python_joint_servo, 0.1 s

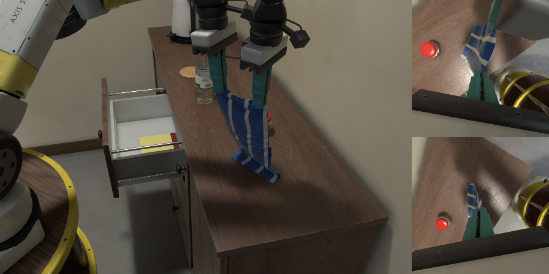R joints -18 48 -81 87 -134 -77 31, 566 -437 469, 4 2 -100, -100 9 -4, 4. L joints -19 77 88 52 -78 98 -22, 578 -330 468, -1 -14 -99, -100 7 0, 4. Camera -87 -698 884, 68 42 -60, 52 -85 0
right.servo_j([-0.309, 0.832, -1.410, 1.520, -2.344, -1.339, 0.542])
right.gripper.move(0.004)
left.servo_j([-0.331, 1.336, 1.529, 0.908, -1.365, 1.703, -0.391])
left.gripper.move(0.004)

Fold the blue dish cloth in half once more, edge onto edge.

right.servo_j([-0.371, 0.795, -1.460, 1.513, -2.402, -1.405, 0.572])
right.gripper.move(0.006)
left.servo_j([-0.310, 1.292, 1.564, 0.935, -1.325, 1.764, -0.360])
left.gripper.move(0.006)
